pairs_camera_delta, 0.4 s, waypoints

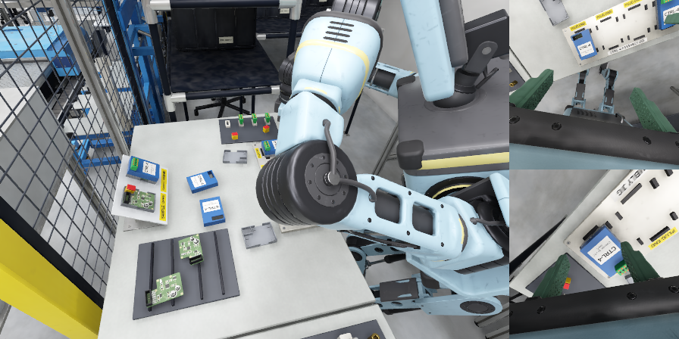R 106 -128 895, -4 71 70, -32 66 -68, 74. L 156 -102 578, -3 71 70, 36 -65 67, 110. Base. Camera 624, 3 -71 -70

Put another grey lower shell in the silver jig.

R: position x=-115 y=+17 z=-19 rotation rx=+0.3 ry=-9.3 rz=-9.6 | L: position x=+0 y=+0 z=+0 | base forward=+0 left=+0 turn_left=+0.0
